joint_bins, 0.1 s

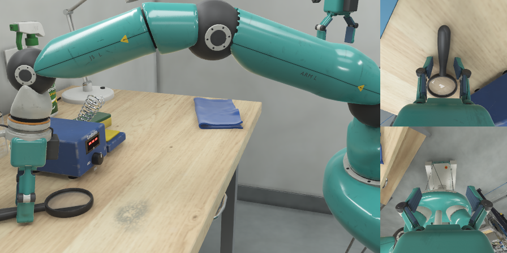R joints -33 20 99 -17 73 40, 407 -51 1087, 0 0 -100, 0 -100 0, 96. L joints 69 43 47 -11 61 -161, 259 798 897, 1 18 -98, 100 -8 0, 46. Torso joints 541. Camera -407 833 1270, 83 -44 -35, -47 -88 0

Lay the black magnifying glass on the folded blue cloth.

128 128 128 128 128 128 255 128 128 127 128 128 128 16 128
